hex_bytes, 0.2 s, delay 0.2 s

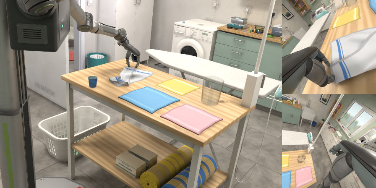R 244 -79 1459, 0 100 0, 100 0 7, 114, tips 18 -13 147, 25 124 148, 5 125 149, -15 125 145, -33 123 122. L -9 739 2167, -3 100 0, -100 -3 7, 18, tips 18 -32 148, 18 -83 150, 8 -52 89, -12 -48 79, -26 -47 71. Camera 1618, 3 41 91, 100 -7 0

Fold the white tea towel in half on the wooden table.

80A8018028008007FF0008008008008008008008008008008008008008008008007F58307FC84B7F1800FFF82A6C676383A9337628008007F380080D7E68008007F3
